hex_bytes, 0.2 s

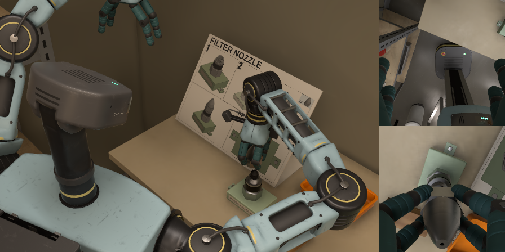R 166 838 874, 0 100 0, 43 0 90, 19, tips 19 -17 129, 19 18 130, -19 17 130, -19 -18 130. L -139 543 1002, 0 100 0, 90 0 -43, 112, tips 19 66 131, 19 -66 131, -19 -66 131, -19 66 131. Base. Camera 992, 0 64 77, 100 0 0

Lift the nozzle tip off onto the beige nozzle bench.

9AD8A4885800800800F70800800800800800800800800800800800800800800800800800800000800800800800800800800800800800800800800800800
